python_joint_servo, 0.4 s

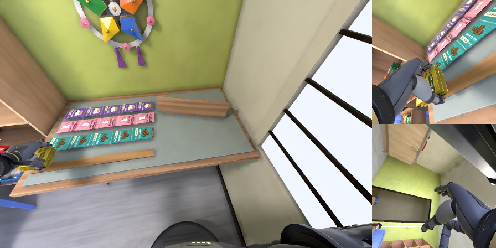R joints -1 14 -87 87 128 -44 155, -11 203 -26, 7 100 -1, -94 7 33, 96, tips 15 -12 123, 21 106 124, 4 106 125, -13 107 122, -28 104 102. L joints 88 94 -114 105 32 -29 52, 477 549 80, 17 22 -96, -98 -8 -19, 80, tips 15 2 124, 21 -93 125, 4 -93 125, -12 -94 121, -27 -88 110. Torso joints 733. Base. Head -7 48. Camera 128 -9 603, 66 -8 -74, -12 -99 0
right.servo_j([-0.013, 0.253, -1.527, 1.516, 2.239, -0.768, 2.709])
right.gripper.move(0.096)
right.move_thumb(0.015, -0.012, 0.123)
right.move_index(0.021, 0.106, 0.124)
right.move_middle(0.004, 0.106, 0.125)
right.move_ring(-0.013, 0.107, 0.122)
right.move_little(-0.028, 0.104, 0.102)
left.servo_j([1.533, 1.645, -1.990, 1.841, 0.563, -0.513, 0.903])
left.gripper.move(0.080)
left.move_thumb(0.015, 0.002, 0.124)
left.move_index(0.021, -0.093, 0.125)
left.move_middle(0.004, -0.093, 0.125)
left.move_ring(-0.012, -0.094, 0.121)
left.move_little(-0.027, -0.088, 0.110)
torso.move(0.733)
base.move(0.000, 0.000, 0.000)
head.move(-0.119, 0.837)

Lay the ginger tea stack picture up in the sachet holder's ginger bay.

right.servo_j([-0.013, 0.253, -1.526, 1.516, 2.239, -0.769, 2.708])
left.servo_j([1.549, 1.486, -1.947, 1.917, 0.483, -0.850, 1.179])
left.gripper.move(0.065)
left.move_thumb(0.015, -0.017, 0.125)
left.move_index(0.021, -0.084, 0.126)
left.move_middle(0.004, -0.089, 0.125)
left.move_ring(-0.012, -0.091, 0.122)
left.move_little(-0.028, -0.091, 0.108)
